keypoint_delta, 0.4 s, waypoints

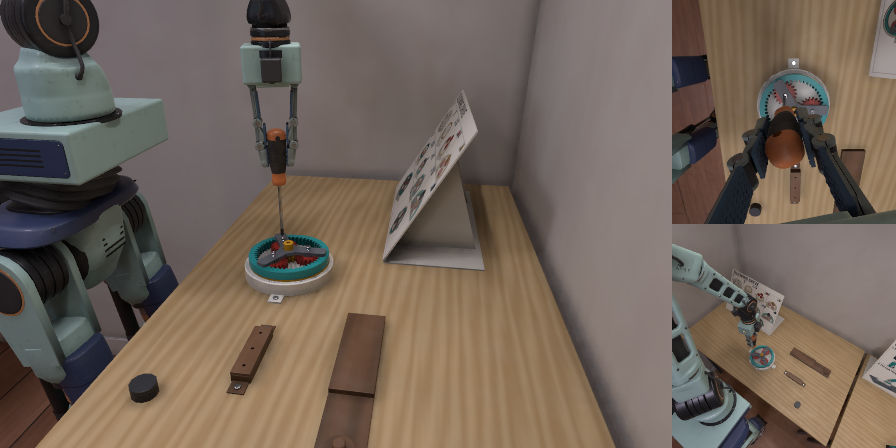R -106 245 836, 0 100 0, 100 0 9, 31. Base. Camera 466, 0 42 91, 100 1 0

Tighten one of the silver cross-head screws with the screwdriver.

R496499499530501471472501529 B500500500
